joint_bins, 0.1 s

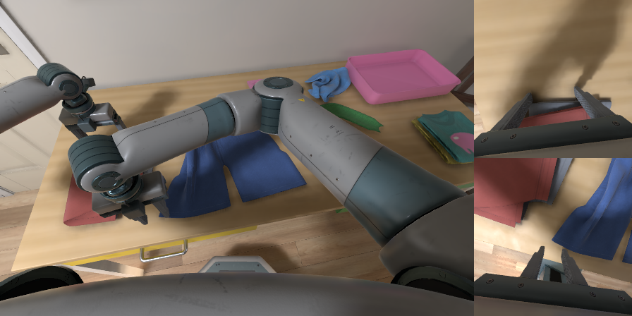R joints 74 -17 -92 108 76 -97 106, 292 214 826, 0 0 -100, 33 -94 0, 44. L joints 58 63 -66 104 75 -89 49, 552 431 776, 0 1 -100, 19 -98 -1, 109. Torso joints 648. Base. Head 0 57. Camera 125 4 1359, 54 0 -84, 0 -100 0

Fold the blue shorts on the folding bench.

128 128 128 128 128 128 128 88 127 130 128 132 128 128 130 217 128 128 128 128 128 128
